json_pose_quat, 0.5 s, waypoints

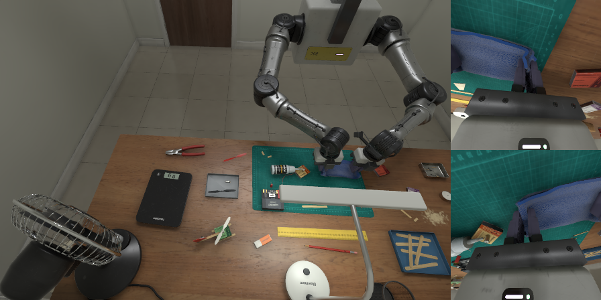R 633 -69 26, 0 12 -99, 1 99 12, 11. L 633 63 24, 0 -12 -99, 0 99 -12, 7. Base. Camera 1105 -439 811, -56 -4 -83, -6 100 -1
{"right": {"position": [0.633, -0.069, 0.026], "rotation": [0.000, -0.004, -0.998, -0.062], "gripper": 0.011}, "left": {"position": [0.633, 0.063, 0.024], "rotation": [0.001, -0.001, -0.998, 0.060], "gripper": 0.007}, "base": [0.000, 0.000, 0.000]}

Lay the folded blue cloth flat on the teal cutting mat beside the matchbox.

{"right": {"rotation": [0.000, -0.003, -0.998, -0.062], "gripper": 0.033}, "left": {"rotation": [0.000, 0.004, -0.998, 0.059], "gripper": 0.033}}
